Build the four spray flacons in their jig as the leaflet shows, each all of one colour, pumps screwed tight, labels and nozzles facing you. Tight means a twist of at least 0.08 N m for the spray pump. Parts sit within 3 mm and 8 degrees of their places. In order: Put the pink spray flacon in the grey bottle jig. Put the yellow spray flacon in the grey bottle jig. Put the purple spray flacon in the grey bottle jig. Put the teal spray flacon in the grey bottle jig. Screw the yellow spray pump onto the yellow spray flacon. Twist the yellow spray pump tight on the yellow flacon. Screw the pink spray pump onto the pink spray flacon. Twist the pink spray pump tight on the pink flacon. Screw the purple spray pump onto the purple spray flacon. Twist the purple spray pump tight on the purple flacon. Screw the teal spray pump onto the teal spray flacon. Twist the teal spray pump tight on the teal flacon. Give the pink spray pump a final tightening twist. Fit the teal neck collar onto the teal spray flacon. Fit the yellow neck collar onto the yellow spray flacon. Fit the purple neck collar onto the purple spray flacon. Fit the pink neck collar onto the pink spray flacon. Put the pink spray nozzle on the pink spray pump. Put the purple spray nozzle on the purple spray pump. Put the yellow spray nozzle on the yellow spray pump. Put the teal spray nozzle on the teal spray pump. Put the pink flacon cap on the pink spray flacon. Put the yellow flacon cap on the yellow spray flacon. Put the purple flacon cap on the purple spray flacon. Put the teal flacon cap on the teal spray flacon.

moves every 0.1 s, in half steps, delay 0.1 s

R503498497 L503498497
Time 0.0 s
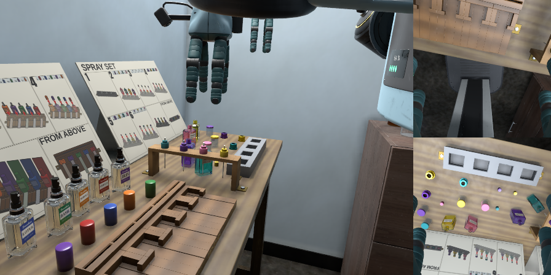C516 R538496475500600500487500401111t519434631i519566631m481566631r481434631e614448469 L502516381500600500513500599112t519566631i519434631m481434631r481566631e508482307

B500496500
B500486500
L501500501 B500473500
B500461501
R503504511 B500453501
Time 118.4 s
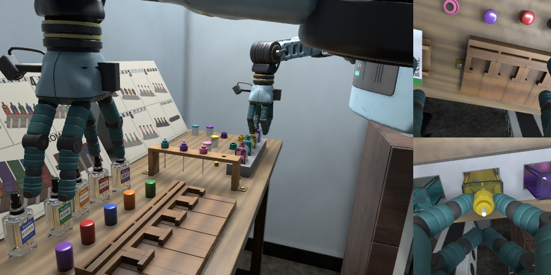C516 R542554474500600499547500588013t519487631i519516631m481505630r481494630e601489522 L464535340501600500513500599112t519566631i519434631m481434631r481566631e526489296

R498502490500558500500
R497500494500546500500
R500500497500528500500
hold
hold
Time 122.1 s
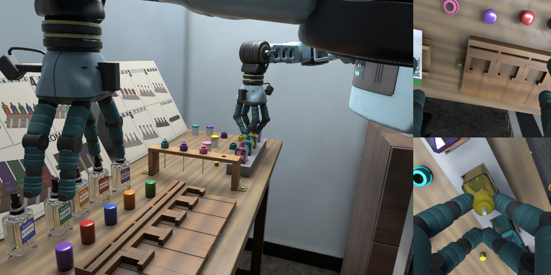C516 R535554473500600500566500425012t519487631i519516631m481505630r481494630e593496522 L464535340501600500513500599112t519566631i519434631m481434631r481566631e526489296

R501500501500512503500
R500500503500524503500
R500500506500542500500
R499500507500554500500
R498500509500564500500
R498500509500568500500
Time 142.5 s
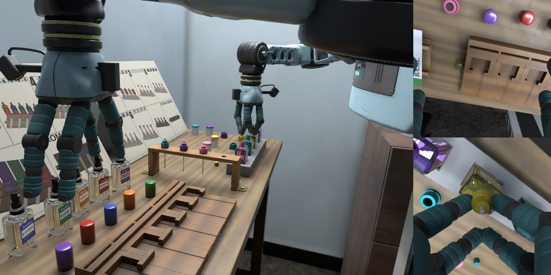C516 R533555475500600501529501404011t518486630i519514630m481505630r481495630e594498522 L464535340501600500513500599112t519566631i519434631m481434631r481566631e526489296

R501498501500504500500i499463475m500467474r500533474
R500498503500516500500i499463475
R500498503500528500500i498463475
R500498503500526500500i498463475
R501498501500518500500i498463475
Ri498463475
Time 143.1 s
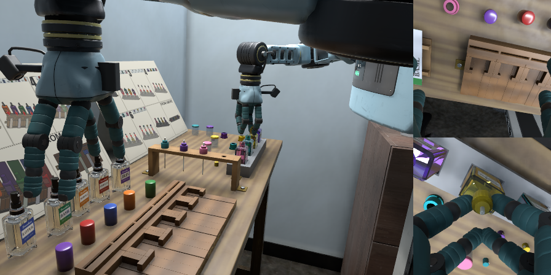C516 R533555475500600501517501401011t518487630i519514630m481505630r481495630e594498522 L464535340501600500513500599112t519566631i519434631m481434631r481566631e526489296

Ri498463475
Ri498463475
Ri498463475
R501498501500508500500i498463475
R502500504500524500500i498463475
R500500506500530500500t501523488i498463475
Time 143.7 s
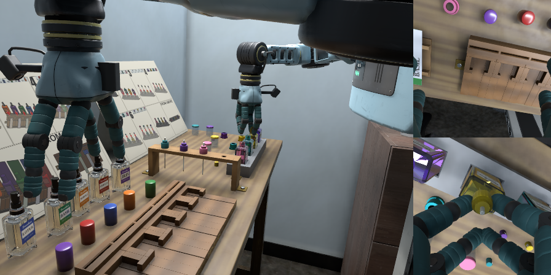C516 R533555475501600501513500401011t518487630i519514630m481505630r481495630e594498522 L464535340501600500513500599112t519566631i519434631m481434631r481566631e526489296

Ri498463475
Ri498463475
Ri497463475
Ri497463475
Ri497463475
R501498499501504501500i497463475
R501498501501516501500i497463475
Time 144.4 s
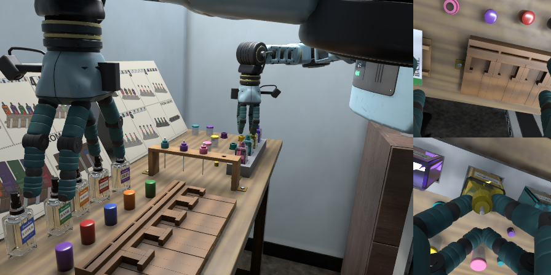C516 R533555476501600500501500400011t518487630i519514630m481505630r481495630e594498522 L464535340501600500513500599112t519566631i519434631m481434631r481566631e526489296

R502498504500528500500i497463475
R502498504500528500500i497463475
Ri497463475
Ri497463475
Ri497463475
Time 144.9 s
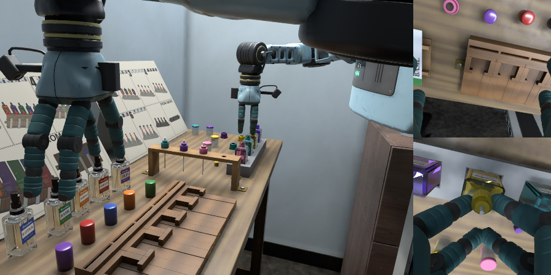C516 R533555477501600501488501401011t518486630i519514630m481505630r481495630e595497522 L464535340501600500513500599112t519566631i519434631m481434631r481566631e526489296

Ri497463475
Ri496463475
R501498501500510500500t502523488i496463475
R502498504500524500500i496463475
R502500504500530500500i496463475
R503500503500524500500i496464475
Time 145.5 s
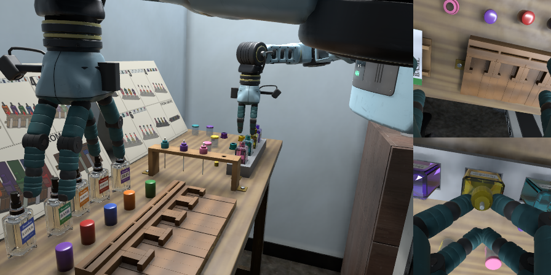C516 R533555477500600501481501402009t519487630i519513630m481505630r481495630e595497522 L464535340501600500513500599112t519566631i519434631m481434631r481566631e526489296

R504500501t500518492i496471482m500473482r500527482
Ri496471482
Rt499516491i500476485m500470478r500530478
Rt500517490i500477485m500466474r500534474
Ri500478485
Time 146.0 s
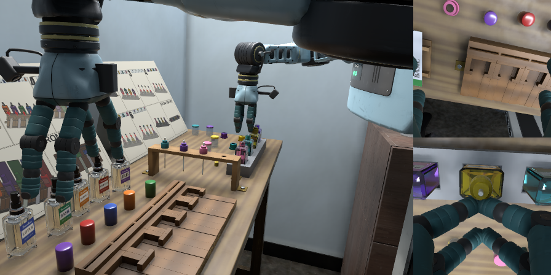C516 R532555478500600501473501404000t518495627i519502625m481505630r481495630e595496522 L463535340501600500513500599112t519566631i519434631m481434631r481566631e526489296

Rt500509495i500486492m500476484r500524484
Rt500494502i500505502m500499497r500501497
Rt500483504i500519505m500516501r500484501
Rt500482504i500522505m500518501r500482501
Rt500485503i500522505r500485502
Rt500491502i500515503m500508501
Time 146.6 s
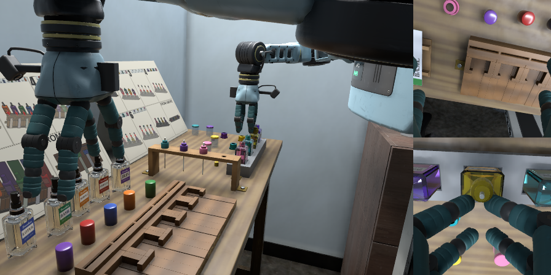C516 R533555477500600501473501404015t518483630i519514629m481515630r481485630e595496522 L464535340501600500513500599112t519566631i519434631m481434631r481566631e526489296

Rt500498501i500504501
Rt500501500i500498500
hold
hold
hold
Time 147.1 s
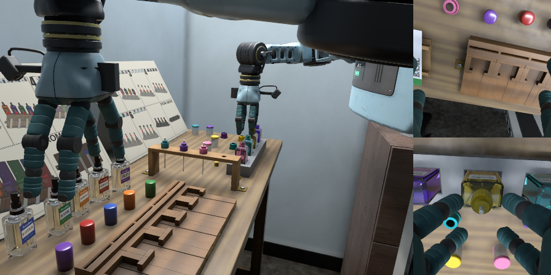C516 R533555477501600501473501404032t518476632i519525632m481523631r481478631e595496522 L464535340501600500513500599112t519566631i519434631m481434631r481566631e526489296

R501494499e499492501 L503494500
R500482500e497478500 L501482499e499484501
R500462500e499462501 L501464499e499464501
R503446500e500450500 L501446499e497450503
R503438500e500444500 L503436500e497442503
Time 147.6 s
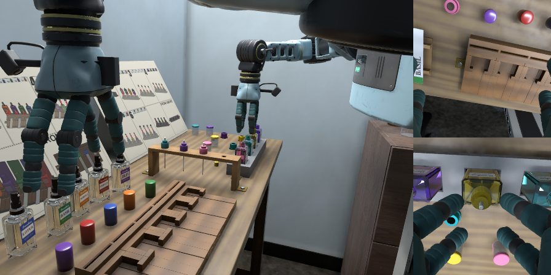C516 R533552477501600501473501404031t518476632i519524631m481523631r481477631e595493522 L464533340501600500513500599112t519566631i519434631m481434631r481566631e526487296

R503440500e500442500 L503438500e497440503
R503452500e499452499 L503450500e499450501
R501470499
hold
hold
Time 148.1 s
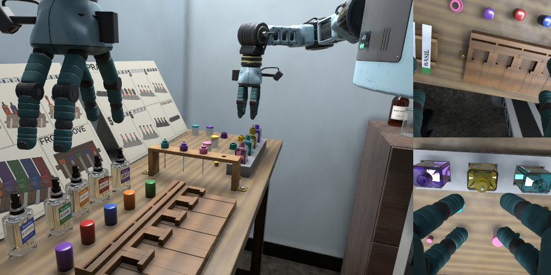C516 R533542477501600501473501404031t518476632i519524631m481523631r481477631e595482522 L464522340501600500513500599112t519566631i519434631m481434631r481566631e526476296

hold
R503498500
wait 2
R497498492500478500500t500501499i500499499
R491498483500454500500
R483498468500420500500t500501500i500499500
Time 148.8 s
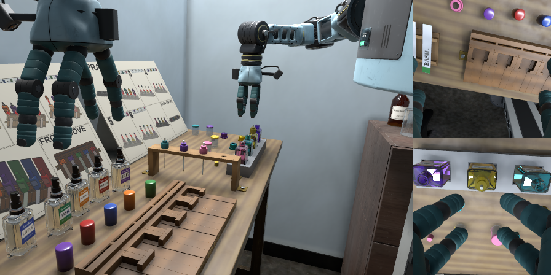C516 R533541477501600501475501403031t518477631i519524631m481523631r481477631e595483522 L464522340501600500513500599112t519566631i519434631m481434631r481566631e526476296

R477498457499394501500
R473498450499378501500e443554482
R470498447500370500500
R471498446500368500500
R472498447500368500500
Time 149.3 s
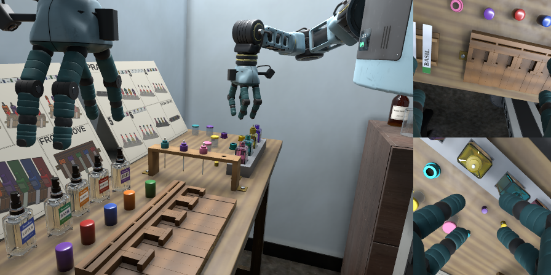C516 R528541469500600500545500411029t518477631i519523631m481523631r481477631e586493519 L464522340501600500513500599112t519566631i519434631m481434631r481566631e526476296

R474500449499368501500
R474500449499368501500 L503498500
R473500450500366503500
R471500449500366503500
R473500450499368501500
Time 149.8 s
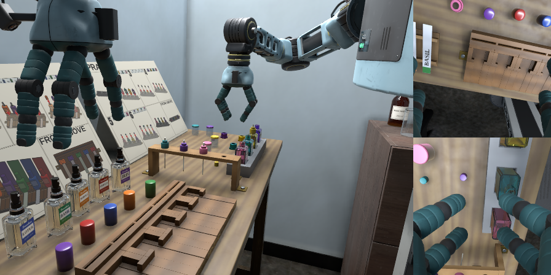C516 R522541459500600500599500484029t518478631i519523631m481523631r481477631e573500513 L464522340500600500513500599112t519566631i519434631m481434631r481566631e526477296

R471498449499368501500
R472498447499368501500
R471500446499368501500
R471500446499368501500
R472498447499366501500
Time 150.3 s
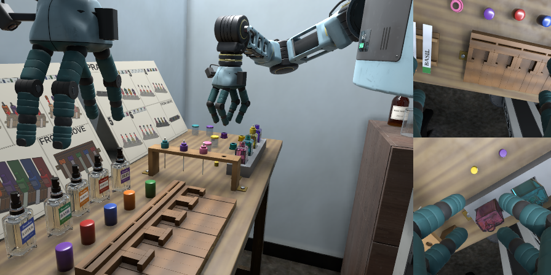C516 R515541448500600500571500571029t518478631i519523631m481523631r481477631e562502507 L464522340501600500513500599112t519566631i519434631m481434631r481566631e526477296

R471498449499366501500
R473498450499368501500
R470500450499368501500
R471498449499368501500
R471498449499366501500
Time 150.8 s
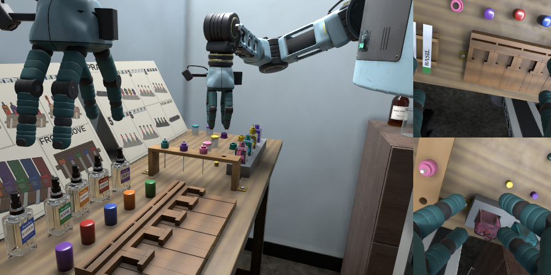C516 R509541438501600499484501599029t518478631i519523631m481523631r481477631e552501499 L464522340501600500513500599112t519566631i519434631m481434631r481566631e526477296

R473500450499370501500
R477510460499382501500
R482522470499400501500
R491526483499430501500
R498524493499456501500
